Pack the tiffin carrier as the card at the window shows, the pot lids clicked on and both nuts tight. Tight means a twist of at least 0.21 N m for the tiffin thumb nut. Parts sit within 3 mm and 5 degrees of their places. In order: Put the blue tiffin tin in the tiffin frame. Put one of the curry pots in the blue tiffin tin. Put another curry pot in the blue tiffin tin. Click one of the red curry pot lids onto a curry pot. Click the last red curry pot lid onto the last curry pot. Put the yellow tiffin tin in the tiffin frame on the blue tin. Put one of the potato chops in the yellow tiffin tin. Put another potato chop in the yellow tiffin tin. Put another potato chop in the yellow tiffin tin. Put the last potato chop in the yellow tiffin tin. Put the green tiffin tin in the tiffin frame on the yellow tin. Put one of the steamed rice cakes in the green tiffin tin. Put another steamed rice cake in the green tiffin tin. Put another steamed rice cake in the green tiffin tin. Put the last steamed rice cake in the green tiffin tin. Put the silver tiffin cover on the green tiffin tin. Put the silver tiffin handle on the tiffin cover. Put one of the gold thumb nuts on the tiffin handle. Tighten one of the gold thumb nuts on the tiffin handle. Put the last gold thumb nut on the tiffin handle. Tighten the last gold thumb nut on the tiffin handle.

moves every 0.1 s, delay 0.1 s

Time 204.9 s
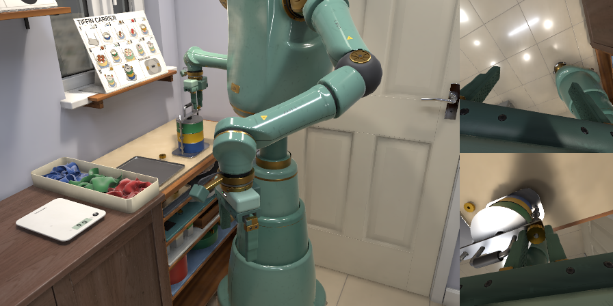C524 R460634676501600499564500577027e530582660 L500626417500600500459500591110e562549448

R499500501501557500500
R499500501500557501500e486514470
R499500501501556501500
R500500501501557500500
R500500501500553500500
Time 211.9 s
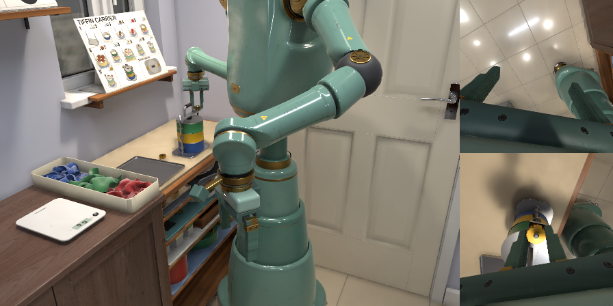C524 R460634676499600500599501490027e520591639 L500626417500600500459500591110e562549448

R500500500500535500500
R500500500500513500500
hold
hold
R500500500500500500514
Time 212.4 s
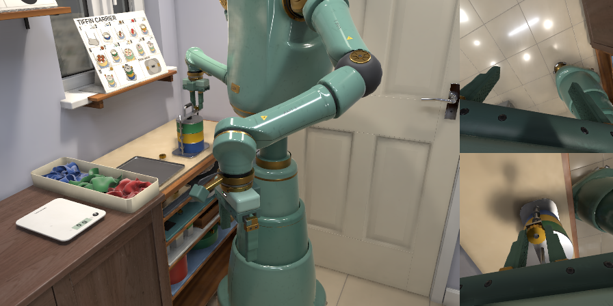C524 R460634676499600500587501450027e516593632 L500626417500600500459500591110e562549448

R500500500500500500508
hold
hold
R500500501500487500500
R500500501500465500500e518494523
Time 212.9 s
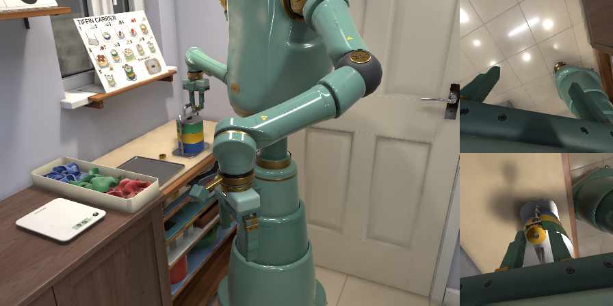C524 R460634676499600500587501451035e516593632 L500626417500600500459500591110e562549448

R500500501500448500500
R501500500500442500500
R501500499500441500500
R501499499500441500500
R500499500499442500500
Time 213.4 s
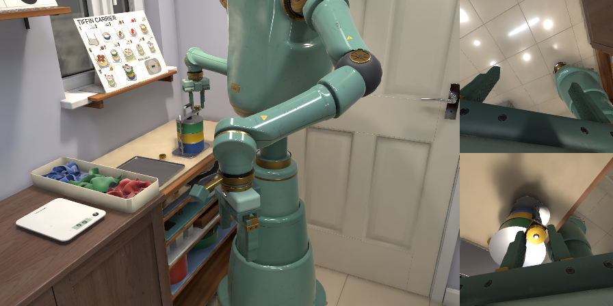C524 R460634676500600500590500543035e526588647 L501626417500600500459500591110e562549448

R500500501499442500500e510486528
R500500501499442500500
R499499500500442500500
R500499499500442500500e506485524
R501500500499441500500
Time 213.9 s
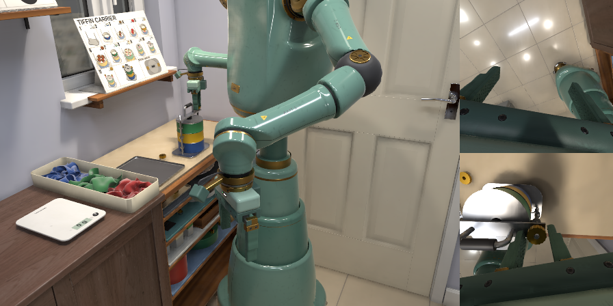C524 R460634676501600500508500600035e531580663 L500626417500600500459500591110e562549448

R501500501499442500500e504485521
R500499501500442501500
R500499500500442501500e502486519
R500499500500441500500
R500500500500442500500e498486518
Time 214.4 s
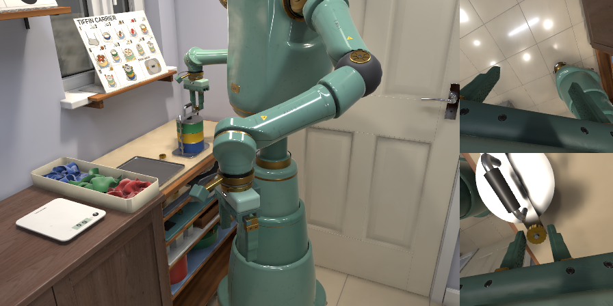C524 R460634676500600500417500556035e532572674 L500626417500600500459500591110e562549448

R500500501500441500500
R500500500499441500500e497486515
R499499500500442500500
R499500500500442500500e496486514
R500499500500442500500
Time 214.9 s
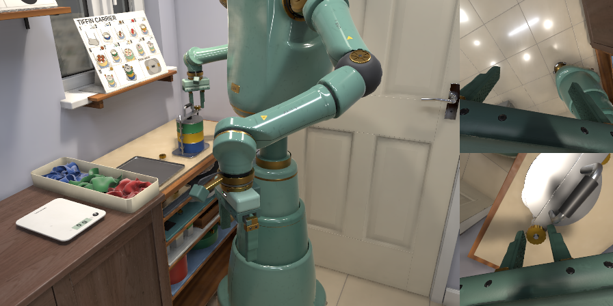C524 R459634676500600501416501446035e529563685 L500626417500600500459500591110e562549448

R500499500499441500500e495485514
R500500500499442500500
R500500500500442500500e494486513
R501500500500442500500
R500499500500454501500
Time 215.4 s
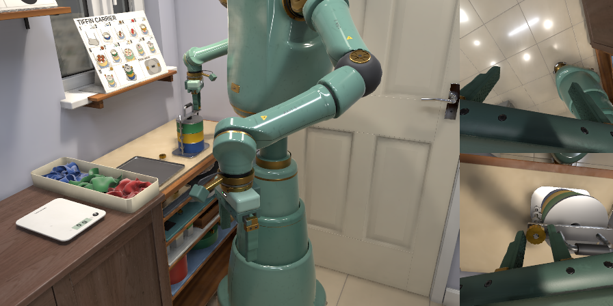C524 R460634676500600501506501400035e526555692 L500626417500600500459500591110e562549448

R500499500499476501500
R501500500500493500487e501501499
hold
hold
hold
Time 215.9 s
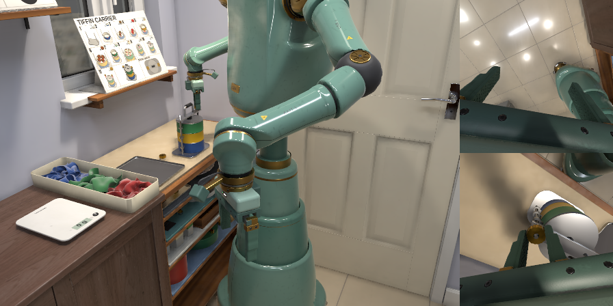C524 R460634676500600501527501404027e525554693 L500626417500600500459500591110e562549448

R500500500500513500500
R500500500500536500500
R500500500500553500500e507514488
R500500500500558500500
R500500500500558500500e507517485
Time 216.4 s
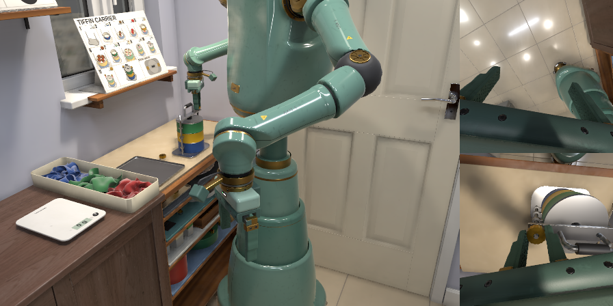C524 R460634676500600501473501404027e527556691 L500626417500600500459500591110e562549448

R500500500500558500500
R500500500500559500500e506516484
R500500500500559500500
R500500500500559500500e505516483
R500499500500558500500
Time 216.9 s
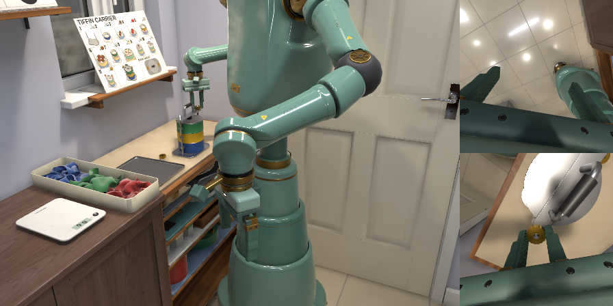C524 R459634676501600500403501476027e530564683 L500626417500600500459500591110e562549448

R500499500500558500500e503516482
R500499500500559500500
R500499500500559500500e501516480
R500500500500558500500
R500500500500558500500e499516479
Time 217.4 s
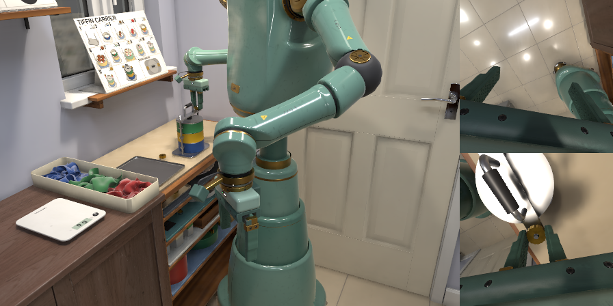C524 R460634676501600499432501573027e532573674 L500626417500600500459500591110e562549448

R500500500500559500500
R500500500500559500500e496516476
R500500500500558500500
R499500500500559500500e493515475
R499500501500558500500
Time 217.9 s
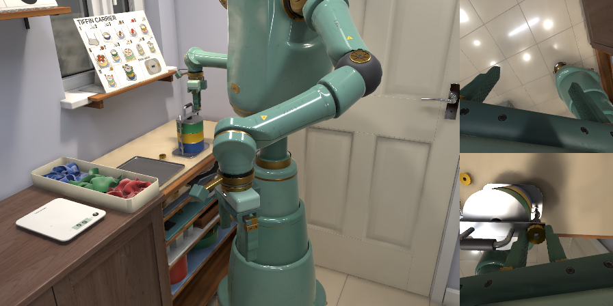C524 R460634676500600499540501592027e530582660 L500626417500600500459500591110e562549448

R499500501500559500500e489515472
R500500501500559500500
R500500501501558500500
R500500501501559500500
R500500501500559500500
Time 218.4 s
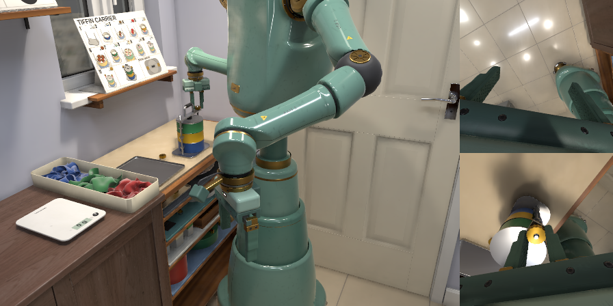C524 R460634676500600500599500510027e524589645 L500626417500600500459500591110e562549448

R500500501500559500500e475512464
R500500500500545500500
R500500500500523500500
hold
hold
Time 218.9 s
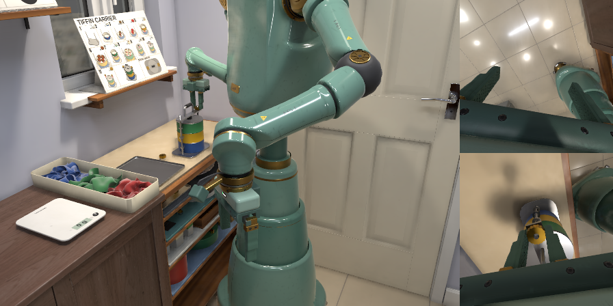C524 R460635676499600500586500449027e517593633 L500626417500600500459500591110e562549448

hold
R500500500500500500514
R500500500500500500508
hold
hold
R500500501500487500500
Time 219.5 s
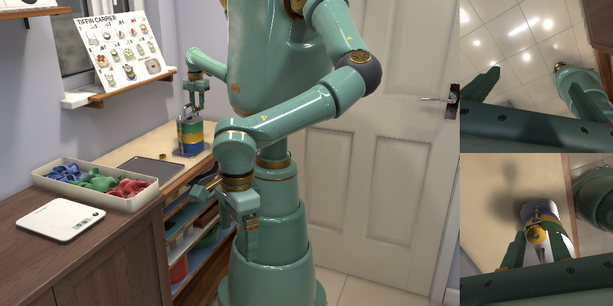C524 R460635676499600500586500449035e517593633 L500626417500600500459500591110e562549448

R500500501500465500500
R501500501500448500500
R501500500500442500500
R500500500500441500500
R499500500500442500500
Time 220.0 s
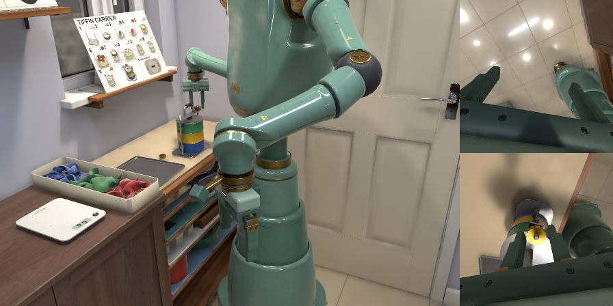C524 R460635676500600500598500522035e526588647 L501626417500600500459500591110e562549448

R500500500499442500500
R501499500499441500500
R501499500499441500500e510485527
R500500500500442500500
R500500499500442500500
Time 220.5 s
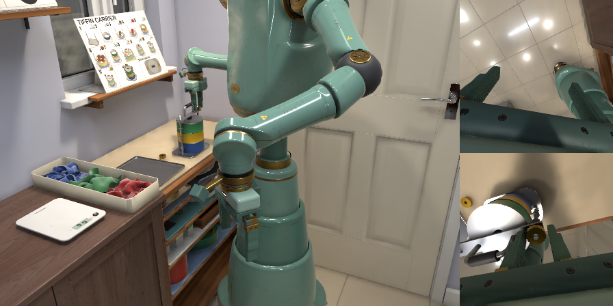C524 R460635676501600500529500596035e531580663 L501626417500600500459500591110e562549448

R501499500500442500500e505484522
R501499500499442500500
R500499500499442500500e502485520
R499500500499441500500
R499500500500441501500e500485519
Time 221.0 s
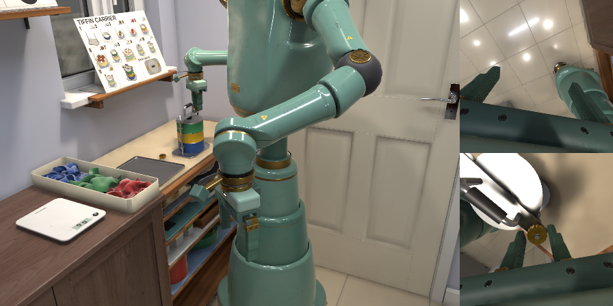C524 R460635676501600500439501580035e532573673 L501626417500600500459500591110e562549448

R500500501500442501500
R501500500500442500500e499486516
R500499501500441500500
R500499500500441500500e496485515
R500499501500442500500
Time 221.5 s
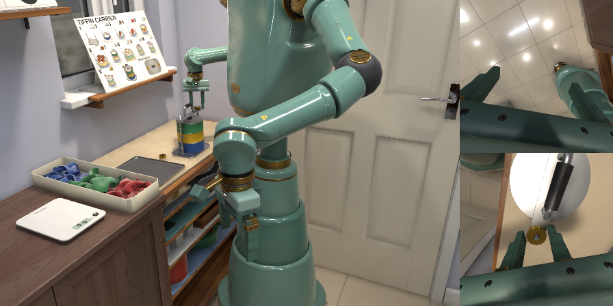C524 R460635676500600500401500486035e530565682 L501626417500600500459500591110e562549448

R500500501500442500500e496486514
R500500500499441500500
R501499500499442500500e495485513
R501499501500441500500
R500500501500441500500e493486512
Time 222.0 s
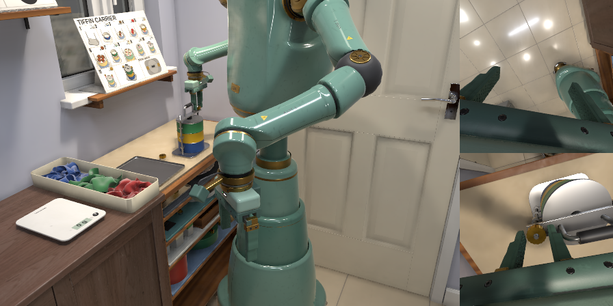C524 R460635676500600500473500404035e527556691 L500626417500600500459500591110e562549448

R500500500500454500500
R500499500499477500500
R500499500499494500487
hold
hold
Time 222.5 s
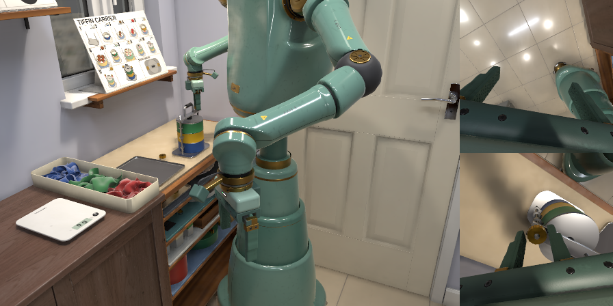C524 R460634676500600500526500403027e525552694 L500626417500600500459500591110e562549448

hold
R500500501500514500500
R500500501501537500500e507511491
R500500500501555500500
R499500500501561500500e508518485
